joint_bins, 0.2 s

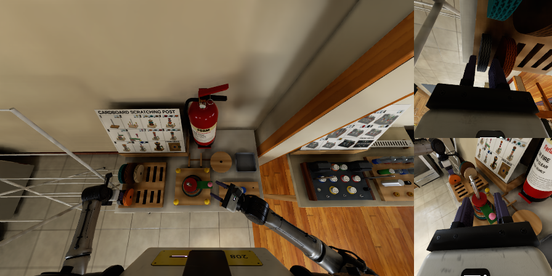R joints -18 40 -46 133 29 -19 -18, 225 -40 282, 43 85 -29, 89 -45 1, 42. L joints -29 29 17 96 33 -80 -10, 190 504 69, -9 1 -100, 2 -100 -1, 28. Torso joints 538. Base. Head 0 69. Camera 216 0 913, 36 0 -93, 0 -100 0

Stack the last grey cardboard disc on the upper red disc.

128 128 128 128 128 128 128 114 131 126 125 120 126 134 125 75 128 128 128 128 128 128
